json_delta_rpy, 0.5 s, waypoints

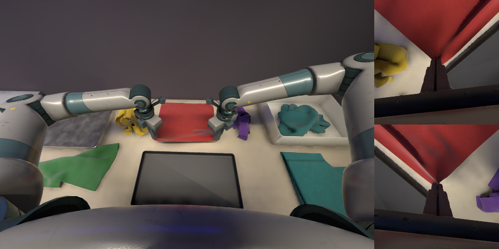R 461 -139 76, -7 0 -100, 58 -81 -4, 2. L 462 181 75, -7 0 -100, -60 -80 4, 2. Base. Camera 127 2 678, 56 2 -83, 3 -100 0

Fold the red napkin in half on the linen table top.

{"right": {"position": {"x": -5.5, "y": 1.0, "z": 113.0}, "rotation": {"roll": -5.6, "pitch": 8.8, "yaw": -21.3}, "grip": 0.01}, "left": {"position": {"x": -5.4, "y": -0.3, "z": 112.5}, "rotation": {"roll": 5.8, "pitch": 8.9, "yaw": 22.0}}, "base": {"forward": -0.2, "left": 0.0, "turn_left": 0.0}}
